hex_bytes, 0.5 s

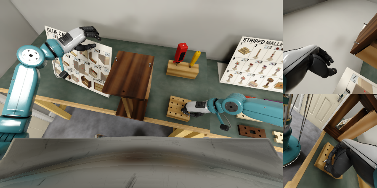R 244 618 207, 1 100 0, -93 1 37, 0, tips 18 35 106, 19 51 107, 7 44 67. L -194 354 437, 42 65 63, -62 72 -32, 21, tips 15 -29 124, 21 -64 126, 4 -65 125. Base. Head 0 62. Camera 1479, 0 88 47, 100 0 0

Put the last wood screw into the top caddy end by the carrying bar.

7F87FF75C800800800FFF800800800800800800800800800800800800800800800C76800800800800800800800800800800800800800800
